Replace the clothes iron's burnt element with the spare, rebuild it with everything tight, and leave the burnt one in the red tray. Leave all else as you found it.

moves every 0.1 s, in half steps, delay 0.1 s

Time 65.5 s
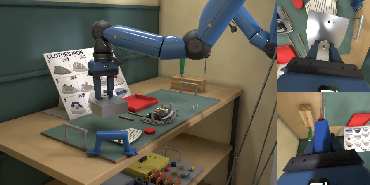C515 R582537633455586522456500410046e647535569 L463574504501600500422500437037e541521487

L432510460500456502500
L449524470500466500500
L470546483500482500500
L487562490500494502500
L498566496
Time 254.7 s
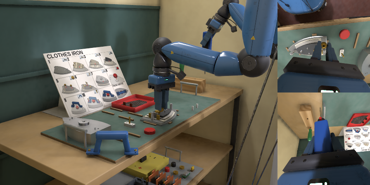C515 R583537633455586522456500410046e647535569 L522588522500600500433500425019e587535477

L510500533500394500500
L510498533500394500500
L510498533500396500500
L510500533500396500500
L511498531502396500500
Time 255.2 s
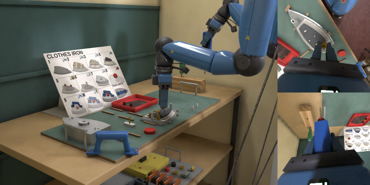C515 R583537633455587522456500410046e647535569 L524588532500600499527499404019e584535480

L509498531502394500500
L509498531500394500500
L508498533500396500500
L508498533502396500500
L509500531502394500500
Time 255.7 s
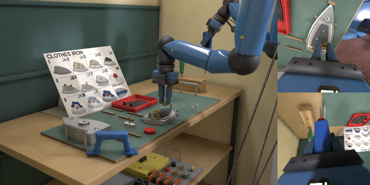C515 R583537633455587522456500410046e648535569 L527588541500600500596500471019e582534483

L509502527500396500500
L507504525500402500500
L508508521500416500500
L504516515500450500500
L503520508
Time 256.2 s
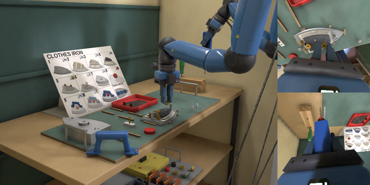C515 R583537633455586522456500410046e647535569 L529591547500600500588500548019e580534486

L502512504
hold
L500500500
hold
L500500498500498500500
hold
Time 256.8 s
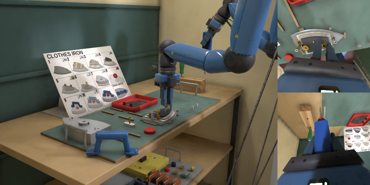C515 R583537633455586522456500410046e647535569 L529593548500600500587500549019e580534486

L500500498
L500504498
L502510498
L502512498
hold
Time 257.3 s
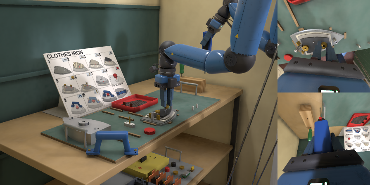C515 R583537633455586522456500410046e648534569 L529594548500600500587500549019e580534486

L500506496
L500502496
hold
hold
L500502496500548500500
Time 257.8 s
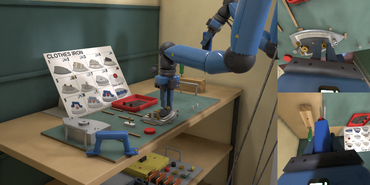C515 R583537633455586522456500410046e648535569 L529595548500600500587500549019e580534486

L500502496500594500500
L500502496500610500500
L500502496500612500500
L500500496500612500500
L498500496500612500500
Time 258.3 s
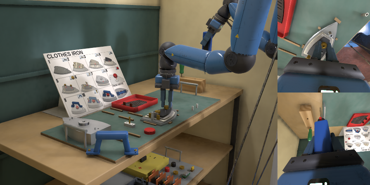C515 R583537633455586522456500410046e648535569 L529595548500600501589500455019e580534486

L498502498500612500500
L498502498500612502500
L498502498500612502500
L498502498500612500500
L498502498500612500500
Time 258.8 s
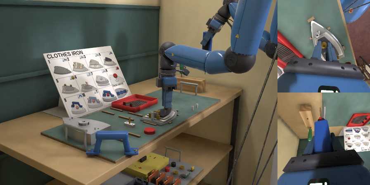C515 R583537633455586522456500410046e648534569 L529595548500600500504500400019e580534486

L498502498500612502500
L498502498500612502500
L498502498500612500500
L498502498500612500500
L498502500500612500500
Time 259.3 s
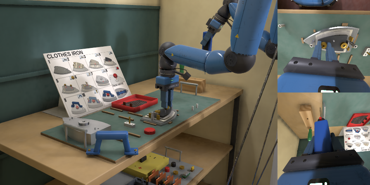C515 R583537633455586522456500410046e648535569 L529595548500600500415500447019e580534486

L498502500500612500500
L498502498500612502500
L498502500500612500500
L498502500500612500500
L498502500500612502500
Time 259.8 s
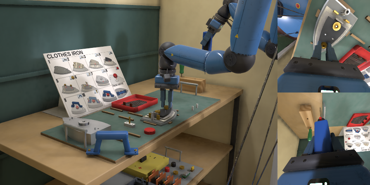C515 R583537633455586522456500410046e647535569 L529595548500600500412500548019e580534486

L498502500500614500500
L500502500500612500500
L500502500502612500500
L500502498500612500500
L500502498500612500500
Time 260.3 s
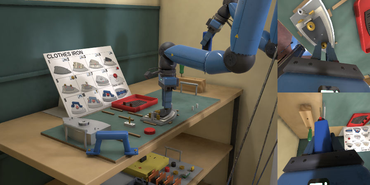C515 R583537633455586522456500410046e647535569 L529595548500600500499500600019e580534486

L500502498500612500500
L500502498500604500514
L500502498500566500508
hold
L500502496500504500500
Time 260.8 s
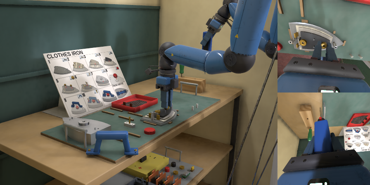C515 R583537633455586522456500410046e648535569 L529595548500600500565500576026e580534486

hold
hold
L500500500500492500500
L500500500500452500500
L500498502500412500500
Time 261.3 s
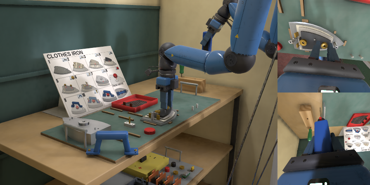C515 R583537633455586522456500410046e647535569 L529595548500600500552500585027e580534486

L500498500500394500500
L500500500500390500500
L500500500500388500500
L500498500500388500500
L500498500500390500500
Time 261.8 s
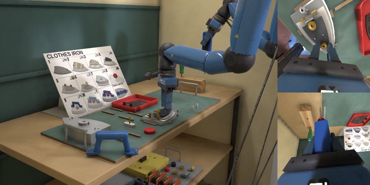C515 R583537633455586522456500410046e647535569 L529595548500600500453500588027e580534486

L502500500500390500500
L502500500500388500500
L500500498500388500500
L500498498500390500500
L500498500500390500500
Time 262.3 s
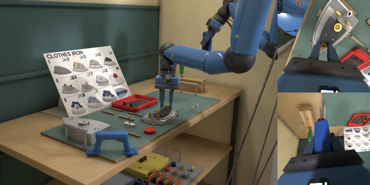C515 R583537633455586522456500410046e647535569 L529595548500600500400500502027e580534486

L500500500500390500500
L500500500500388500500
L500500500500388500500
L500500500500390500500
L502500500500390500500
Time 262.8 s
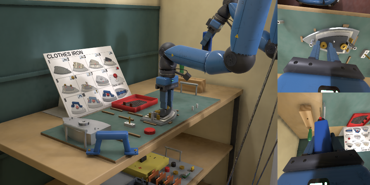C515 R583537633455586522456500410046e647535569 L529595548500600500450500414027e580534486

L502498498500390500500
L500498498500388500500
L498498498500388500500
L500500500502390500500
L500500500502390500500
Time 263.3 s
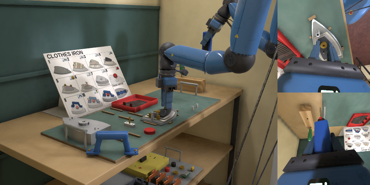C515 R583537633455586522456500410046e647535569 L529595548500600500551500414027e580534486

L500500498500390500500
L500498498500390500500
L500498500500388500500
L500500500500388500473
L500500500500390500500
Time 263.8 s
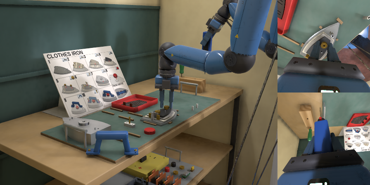C515 R583537633455586522456500410046e647535569 L529595548500600500600500503027e580534486

L500500500500398500500
L500498500500436500500
L498498498500478502500
hold
hold
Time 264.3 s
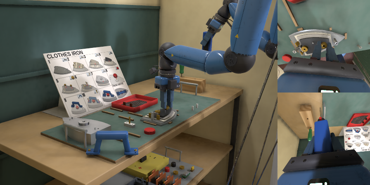C515 R583537633455586522456500410046e648535569 L529595548500600500587500550021e580534486

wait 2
L498498498500548500500
L498498498500594500500
L498498500500610502500
L498500500500612502500
L498500500500614500500
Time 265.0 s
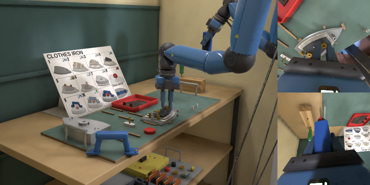C515 R583537633455586522456500410046e648535569 L529595548500600500600500497021e580534486

L498500500500614500500
L498500500500612500500
L498498498500612500500
L498498500502612500500
L498498500500612500500
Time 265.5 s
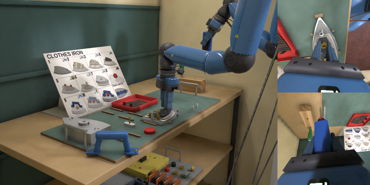C515 R583537633455586522456500410046e648535569 L529595548500600500536500407021e580534486

L498498500500612500500
L498498500502612500500
L498498498500612500500
L498500498500612500500
L498500498502612500500
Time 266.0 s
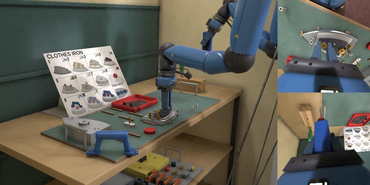C515 R583537633455586522456500410046e648534569 L529595548501600500436500423021e580534487

L498498498502612500500
L498498498500612500500
L498498498500612500500
L498498498500612500500
L498498498500612500500
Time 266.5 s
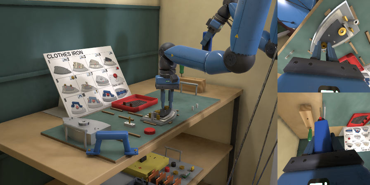C515 R583537633455586522456500410046e648535569 L529595548500600500402500519021e580534486

L498498498500612500500
L498498498500612500500
L498498498500610500500
L498498498500610500500
L498498498500612502500
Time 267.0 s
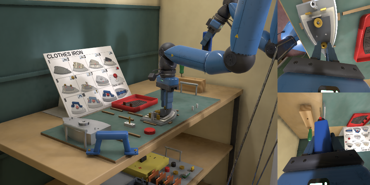C515 R583537633455586522456500410046e647535569 L529595548500600500468500595021e580534486

L498498498500612502500
L498498498500612500500
L498498498500604500514
L498498498500564500507
L498498498502524500500
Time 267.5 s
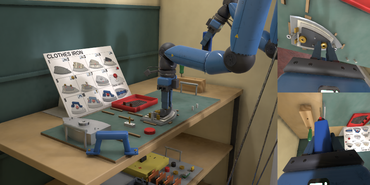C515 R583537633455586522456500410046e647535569 L529595548500600500562500579021e580534486

hold
L500500498500492500500
L502500500500452500500
L502498500500410500500
L502498500500394500500
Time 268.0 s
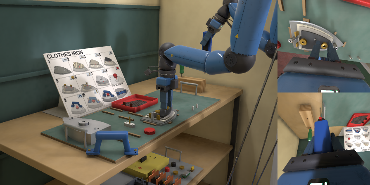C515 R582537633455586522456500410046e647535569 L529595548500600500544500590028e580534486

L500500500500390500500
L500500500500388500500
L500500500500388500500
L500500500500390500500
L500500498500390500500
